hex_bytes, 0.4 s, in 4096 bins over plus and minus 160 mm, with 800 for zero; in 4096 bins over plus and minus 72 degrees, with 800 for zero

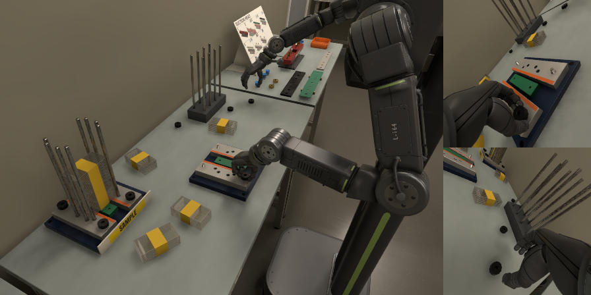R 144 603 1247, 0 100 0, -97 0 -25, 45, tips 13 11 105, 17 69 105, 3 69 105, -11 69 102, -23 71 91. L 77 635 685, 0 100 0, 73 0 -68, 23, tips 12 -20 105, 21 -56 106, 5 -56 106, -8 -34 55, -18 -33 50. Base. Camera 691, 0 61 79, 100 -1 0

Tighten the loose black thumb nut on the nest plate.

8008008008008008006F8800800800800800800800800800800800800800800800800800800800800800EB080B7387D87F78267EC80081C7EA8008017DD80B8007E1800800800
